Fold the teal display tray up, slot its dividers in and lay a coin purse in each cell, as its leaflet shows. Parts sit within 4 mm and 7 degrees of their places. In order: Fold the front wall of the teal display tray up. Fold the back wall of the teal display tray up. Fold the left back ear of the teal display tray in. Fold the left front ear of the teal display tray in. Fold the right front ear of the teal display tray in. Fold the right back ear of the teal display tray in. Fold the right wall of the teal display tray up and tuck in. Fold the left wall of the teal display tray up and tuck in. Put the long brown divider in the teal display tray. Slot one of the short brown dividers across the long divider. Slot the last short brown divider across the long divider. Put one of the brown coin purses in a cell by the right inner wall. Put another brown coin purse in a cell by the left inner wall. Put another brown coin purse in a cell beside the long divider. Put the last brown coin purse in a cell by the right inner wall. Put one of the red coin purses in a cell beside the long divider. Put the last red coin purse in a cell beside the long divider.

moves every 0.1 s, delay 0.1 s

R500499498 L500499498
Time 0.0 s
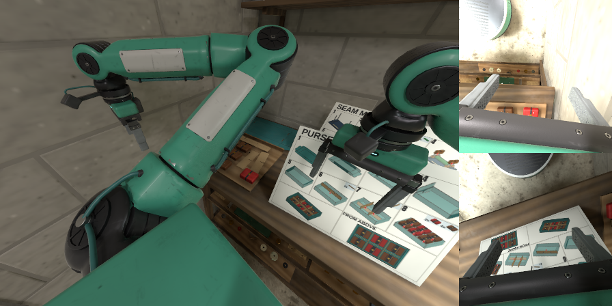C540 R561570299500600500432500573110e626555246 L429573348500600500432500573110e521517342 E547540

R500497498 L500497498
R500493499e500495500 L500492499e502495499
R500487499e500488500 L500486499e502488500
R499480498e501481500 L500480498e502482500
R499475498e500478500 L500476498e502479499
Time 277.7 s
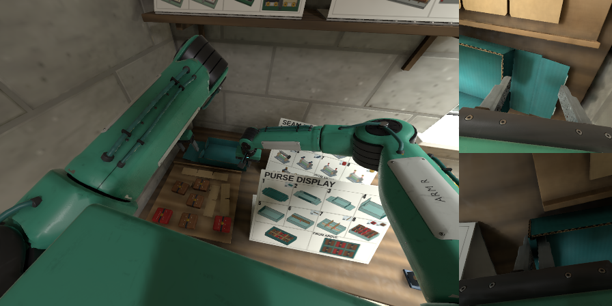C550 R525662366503599513403500523009e591566309 L450655386523597505405522523075e486536338 E517549

R504497498 L500511499e509523500
L500514498
L500513499
L499508498
L500502499
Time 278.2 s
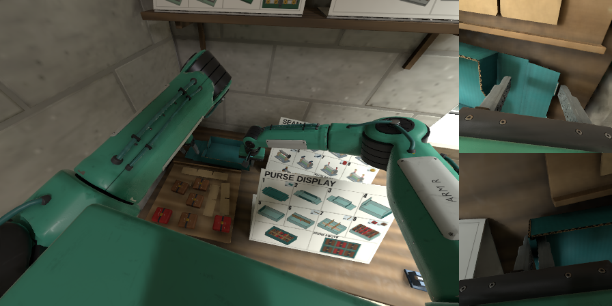C550 R528660366503599513403500523009e593564308 L449660386523597505405521523075e487543338 E517549

hold
hold
L501501498
L502505498
L502507498
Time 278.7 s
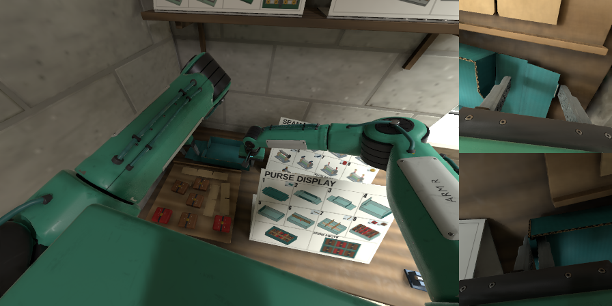C550 R528660366503599513403500523009e593565309 L449662386523597505405522522075e487543339 E517549

L502506498
L504502498
L505499498
R501502498 L505497498
R500505498 L504497498
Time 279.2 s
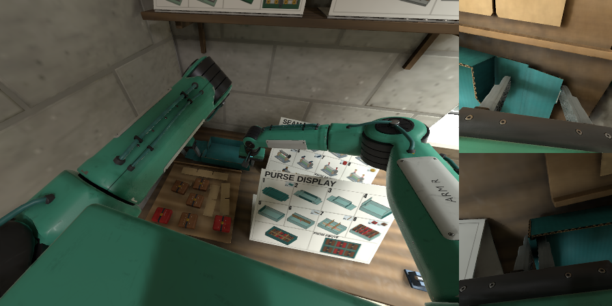C550 R528660366504599513403501523009e593565308 L451665385523597505405521523075e488545338 E517549

R499507499 L504495498
R498506499 L505492498500500500500
R498505499e496504501 L506489497
R498504499 L507488496
R499502499 L507489497
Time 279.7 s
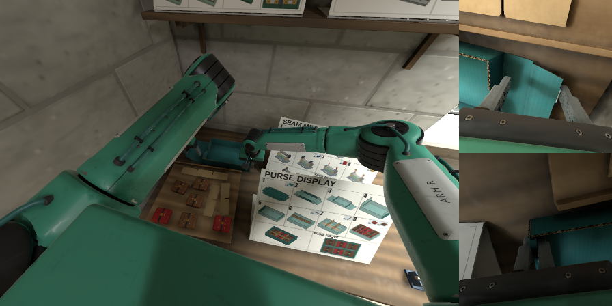C550 R528664366504599513403501523009e593566309 L452662385522597505405520522075e490543337 E517549

L508490497
L508491497
R498500499 L508492497
R495500499 L507490497
R491501500 L507488497
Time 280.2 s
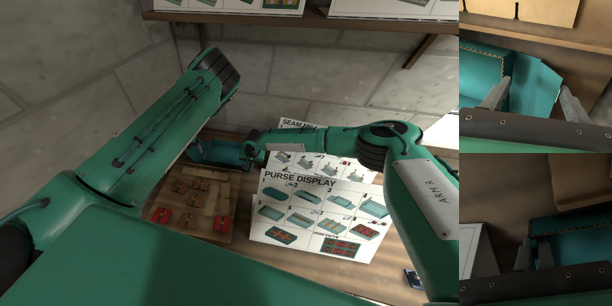C550 R528664366503599513403500523009e593567309 L455657385522597505405520522075e493540335 E517549

R487501501 L507488497
R486501502 L507490497
R490501501 L505494498
hold
hold
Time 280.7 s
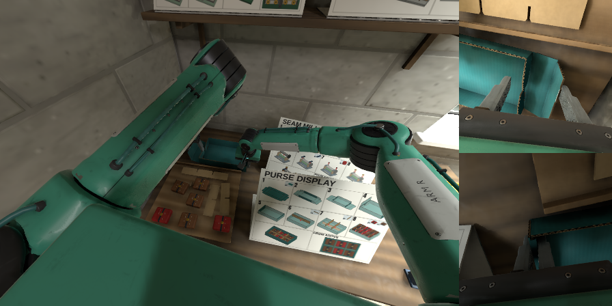C550 R524664367503599513403500523009e589568310 L457652384522597505405520522075e495536333 E517549

hold
R494501500 L503500499
R490501500 L505501499
R490501500 L507504498
R493501500 L507507497
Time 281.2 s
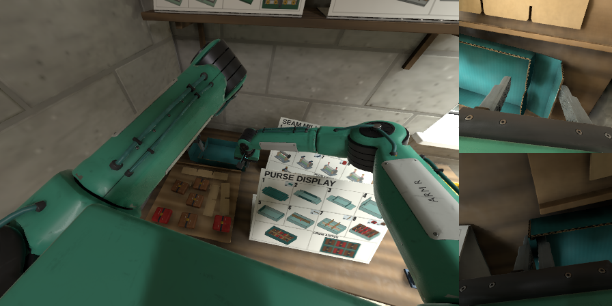C550 R522664368504599513403500523009e587568310 L458652384522597505405520523075e495536333 E517549

R496501499 L508509497
L508509498
L508510498
L507511497
L505512497
